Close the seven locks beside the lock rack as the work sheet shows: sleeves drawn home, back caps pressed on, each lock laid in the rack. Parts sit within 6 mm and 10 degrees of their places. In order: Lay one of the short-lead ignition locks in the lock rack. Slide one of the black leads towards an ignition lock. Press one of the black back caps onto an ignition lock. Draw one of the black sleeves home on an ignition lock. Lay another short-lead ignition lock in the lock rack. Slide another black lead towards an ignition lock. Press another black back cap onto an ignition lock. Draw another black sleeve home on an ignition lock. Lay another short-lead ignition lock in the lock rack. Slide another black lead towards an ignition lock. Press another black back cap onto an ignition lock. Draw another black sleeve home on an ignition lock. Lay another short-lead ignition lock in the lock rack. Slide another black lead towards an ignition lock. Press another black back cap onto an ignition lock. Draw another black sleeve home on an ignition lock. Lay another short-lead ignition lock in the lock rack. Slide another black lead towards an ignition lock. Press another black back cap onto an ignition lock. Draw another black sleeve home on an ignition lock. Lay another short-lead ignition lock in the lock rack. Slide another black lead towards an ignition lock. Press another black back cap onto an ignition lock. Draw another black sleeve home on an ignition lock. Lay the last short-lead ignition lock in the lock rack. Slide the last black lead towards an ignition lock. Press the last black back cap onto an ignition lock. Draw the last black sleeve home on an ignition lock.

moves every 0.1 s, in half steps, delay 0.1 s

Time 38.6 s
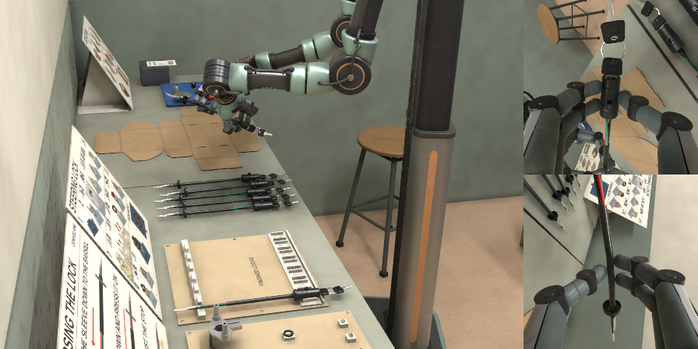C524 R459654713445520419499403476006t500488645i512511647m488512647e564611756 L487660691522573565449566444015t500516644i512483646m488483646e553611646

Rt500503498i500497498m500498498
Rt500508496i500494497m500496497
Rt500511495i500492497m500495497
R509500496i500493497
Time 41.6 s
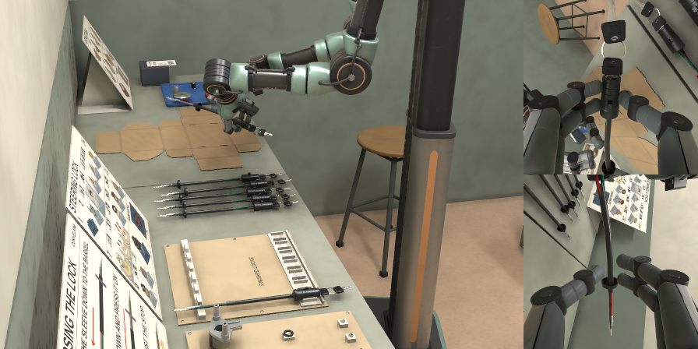C524 R467655716445521419496403478012t500485645i512514647m488514646e573612757 L487660691522573565449565444015t500516645i512484646m488484646e553611646

R432494534498500494500t500502499i500497499
R441498514t500501500i500498500
R455502496t500502499i500498499
R470504480t500500501i500500501
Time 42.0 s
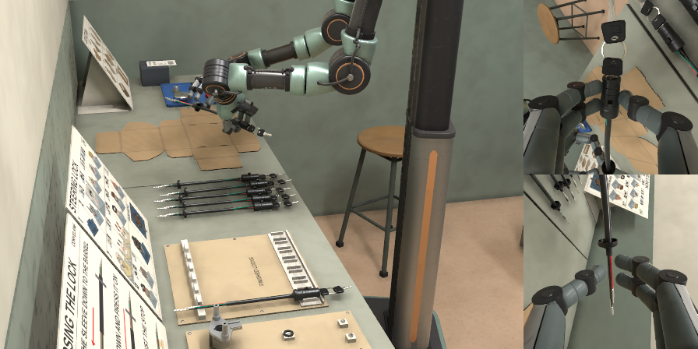C524 R453654722446521418493402480009t500487645i512512646m488513646e559610763 L487660691522573565449565444015t500516645i512484646m488484646e553611646

R492502475t500502499i500498499m500498499
R510500478500500500500t500505498i500495498m500495498
R535504474500494496500t500500501i500501500m500500501
R549504468500488489500t500498501i500501501m500502501
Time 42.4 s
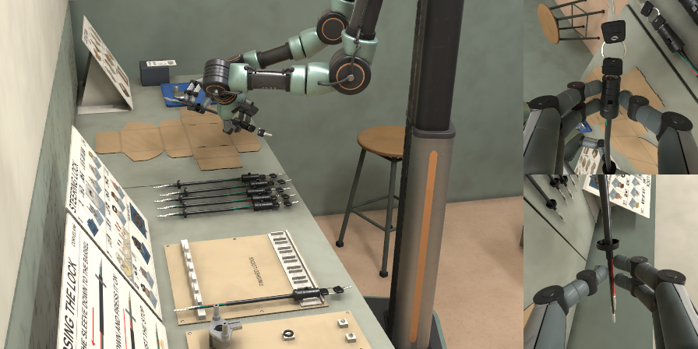C524 R452655718447521418493402480003t500490644i512509645m488510645e554609761 L487660691522573565449566444015t500516645i512484646m488484646e553611646

R552504465498482481500t500501500i500499500m500499500
R549504466497474477500t500499500i500501500m500501500
R543504469498470475500i500501500
R540504472497470473500t500498501
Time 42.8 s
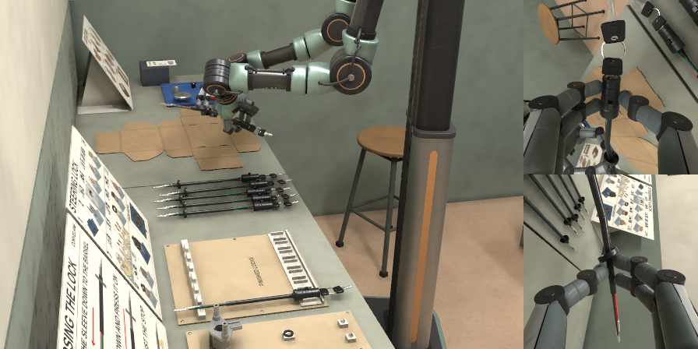C524 R462657711462526411483404479005t500488645i512511646m488511646e558610758 L487660691522573565449565444015t500516645i512484646m488484646e553611646

R540504472497470473500
R541506474497470473500
R540506472498470475500
R540504472498472475500
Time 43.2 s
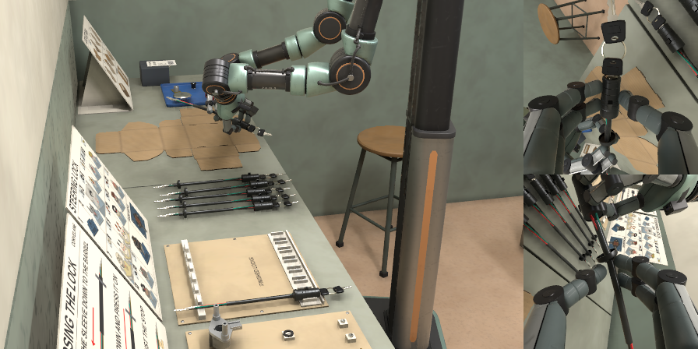C524 R470658705487529405469408476008t500487645i512512646m488512646e552608757 L487660691522573565449565444015t500516645i512484645m488484646e553611646

R534502477498478479500
R523500483500484485500
R517502488
R518502490499496498500
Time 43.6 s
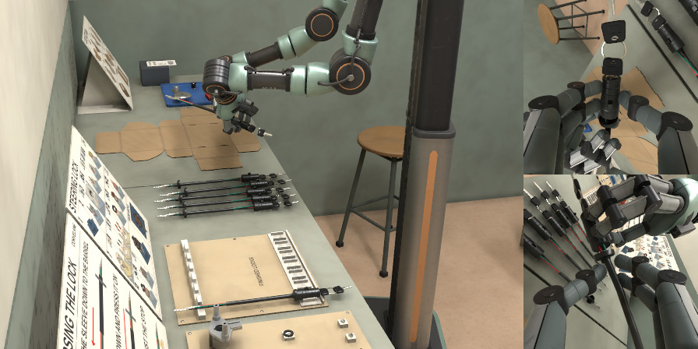C524 R476659700504529404461412472008t500487645i512512646m488512646e546606756 L487660691522573565449566444015t500516645i512484645m488484646e553611646

R518502492
R516500491
R514500492
R512500493
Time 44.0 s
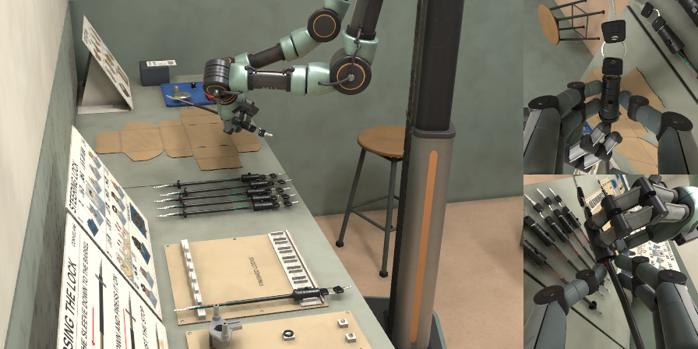C524 R479660699504528404462412472008t500487645i512512646m488512646e547606755 L487660691522573565449566444015t500516645i512484645m488484646e553611646

hold
R508500494
hold
Ri500500501
R506498498t500494501i500504501m500504501
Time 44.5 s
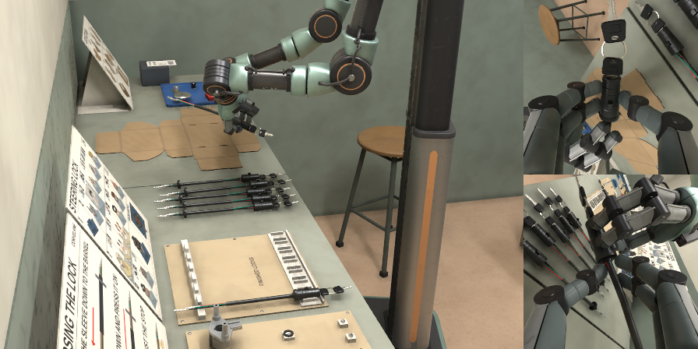C524 R479660699504529404462412472007t500488645i512512646m488512646e548607754 L487660691523573565449566444015t500516645i512484645m488484646e554611646

R500494511t500493501m500504500
R495488528500500500500t500493501i500504500m500503500
R493482551501506506500t500495501i500501500
R493478564501512513500t500499500i500500499 L502498499
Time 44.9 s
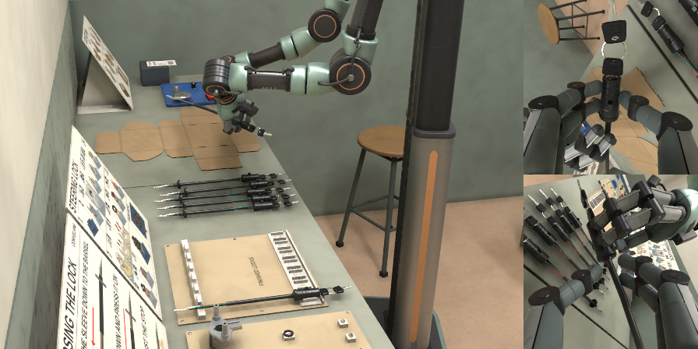C524 R478659702504529404462412472018t500481646i512516647m488516647e548607756 L487660691522573565449566444015t500516645i512484645m488484646e553611646

R491482554502518521500t500502500 L505500487498498501500
R482484534502522525500 L508504468494494501500
R478488520503526527500 L514512435488488498500
R477490517503526527500 L518518410484482498500
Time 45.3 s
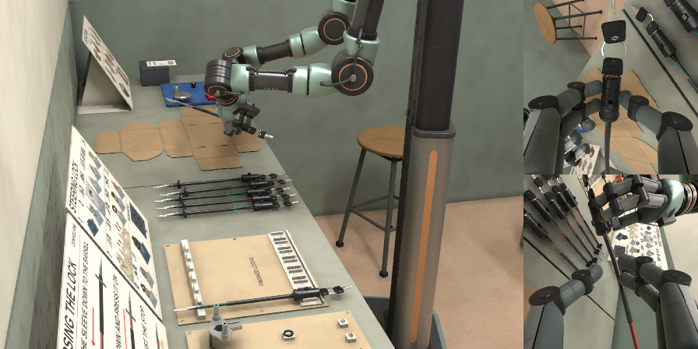C524 R475655712487530405472407475016t500483646i512516646m488516647e556609761 L487661687520575563451564441015t500516645i512484645m488484646e554611644

R476490515503524527500 L521520395482480499500
R475490517503524527500 L521518395484482498500
R476492519502524525500 L520518398484482498500
R476492519502524525500 L522518399482482499500
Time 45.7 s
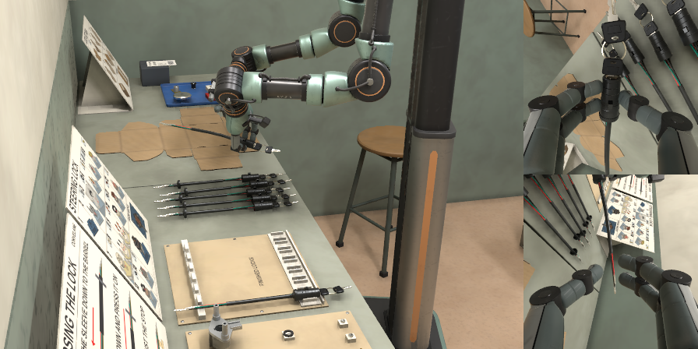C524 R469654716466527410485404476016t500483646i512516646m488516647e563611762 L491665666514581557460557428015t500516645i512484645m488484646e562611629

R477492518502522525500 L525518396481482497500
R482492514502520521500 L524516394481482497500
R489494509502514514500 L523514397482482499500
R492496506500510511500 L526514398482482499500
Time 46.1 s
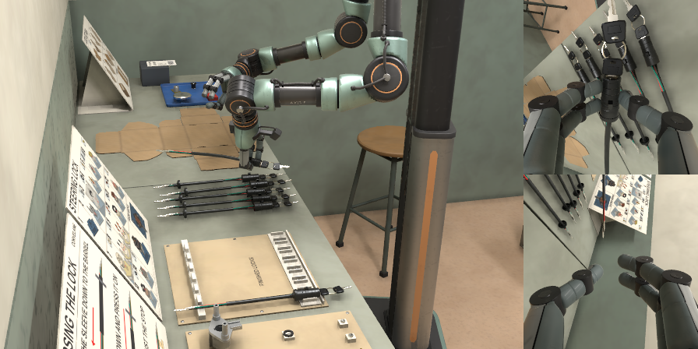C524 R464652719449522417497403476016t500483646i512516646m488516647e568611762 L495669644508588547472547417015t500516645i512484645m488484646e568607612

R497498503 L527514399484482498500
L525512400484482498500
L526510398482482499500
L528510397482484499500
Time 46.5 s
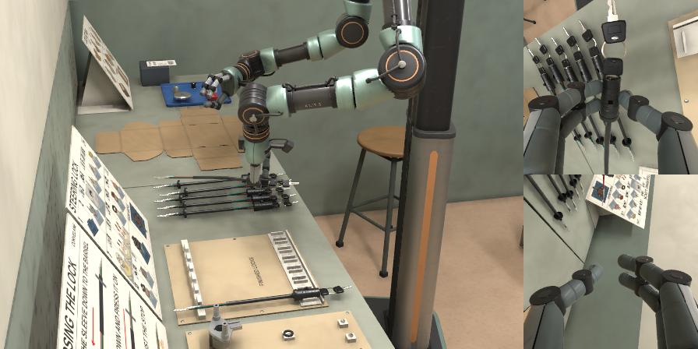C524 R463652719446520418499403476016t500483646i512516646m488516647e568612761 L500673623504593537483537409015t500516645i512484645m488484646e573598597

L529510396482484499500
L529508400484482498500
L531506400484482498500
L530506398484484498500
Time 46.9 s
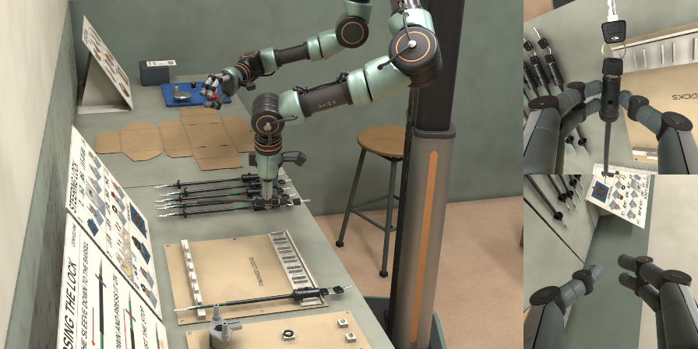C524 R463652719446521418499403476016t500483646i512516646m488516647e568612761 L505675602501597526495526404015t500516645i512484645m488484646e577587584

L531506400482484499500
L533504399482484499500
L533504399485484500500i500517494
L534504401485484500500
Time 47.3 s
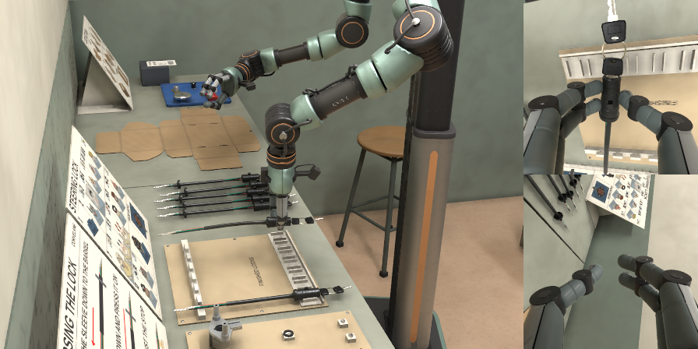C524 R463652719446521418499403476016t500483646i512516646m488516647e568612761 L511677580500599515507515401015t500516645i512484645m488484646e577575575

L536508400484482498500
L535512404484484498500
L533520414484486498500
L527526430487488499500
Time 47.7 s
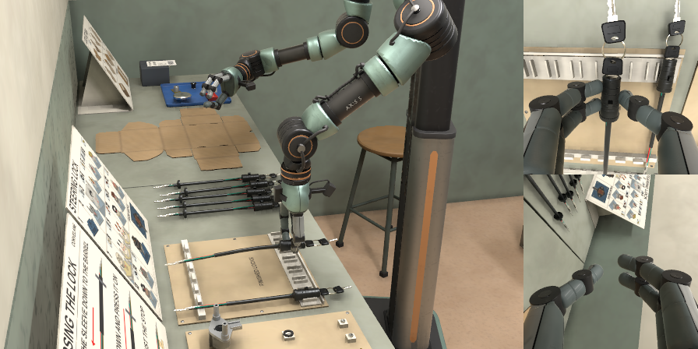C524 R463652719446521418499403476016t500483646i512516646m488516647e568612761 L518679560500600505518505402015t500516645i512484646m488484646e577569571

L517526458
L508522483
L504512498
hold
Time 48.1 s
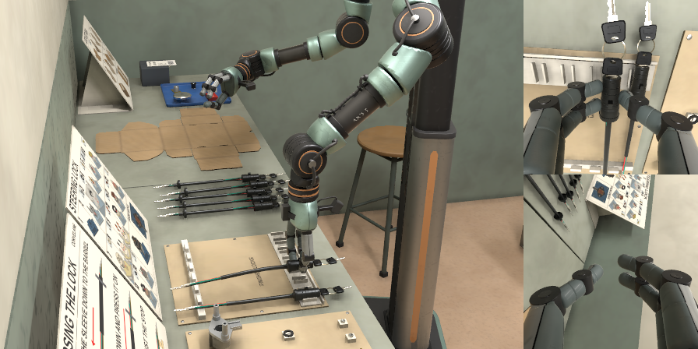C524 R463652719446521418499403476016t500483646i512516646m488516647e568612761 L520685551500600501523501403015t500516645i512484646m488484646e577574574

L502498504498500501500
hold
hold
hold
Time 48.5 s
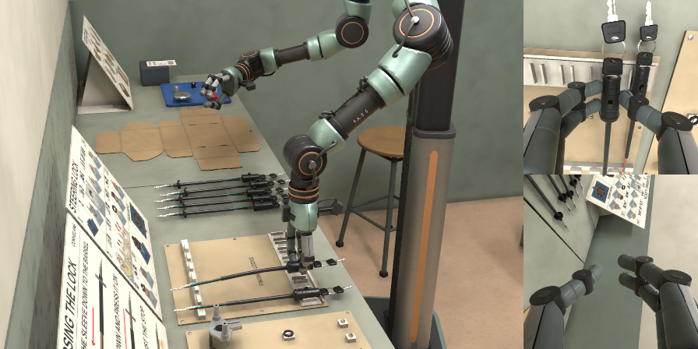C524 R463652719446521418499403476016t500483646i512516646m488516647e568612761 L520685552500600500523500403015t500516645i512484646m488484646e577575574

hold
L501496502
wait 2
L503502501
L503510501
L502520504
L502526504
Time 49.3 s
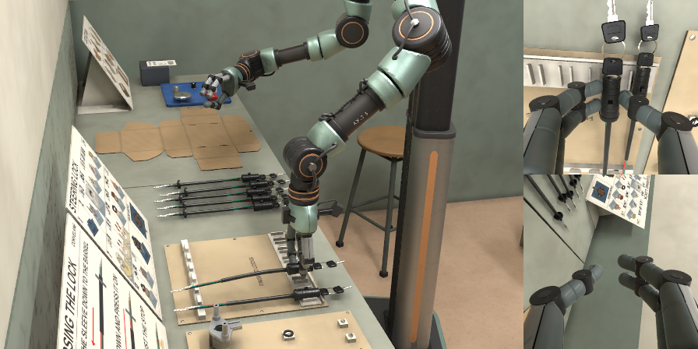C524 R463652719446521418499403476016t500483646i512516646m488516647e568612761 L520687552500600500523500403015t500516645i512484646m488484646e577576575

L504528505500498500500
L505522502
L505514502
L503508503t500484493i500513495m500514494
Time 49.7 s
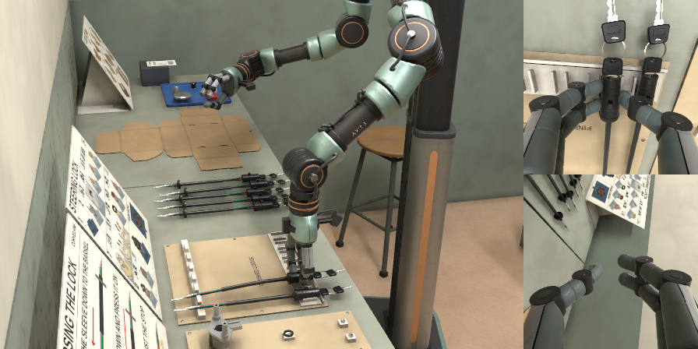C524 R463652719446521418499403476016t500483646i512516646m488516647e568612761 L521692552500600500523500403015t500516645i512484646m488484646e575582579

L503502501t500494498i500505498m500505498
L503500501t500501500i500499500m500499500
Lt500502500i500498500m500498500
Lt500502500i500498500m500498500
